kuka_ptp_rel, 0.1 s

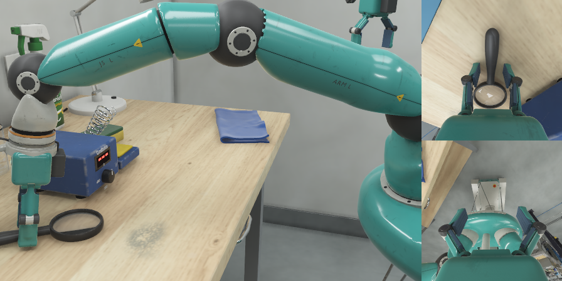R joints -33 20 99 -17 73 40, 407 -51 1087, 0 0 -100, 0 -100 0, 96. L joints 69 43 47 -11 61 -161, 259 798 897, 1 18 -98, 100 -8 0, 48. Torso joints 541. Camera -407 833 1270, 83 -44 -35, -47 -88 0

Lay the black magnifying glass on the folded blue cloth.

L: PTP_REL {A1 -0.03, A2 0.09, A3 -0.15, A4 -0.04, A5 0.04, A6 0.04}
L: GRIP(7.6)
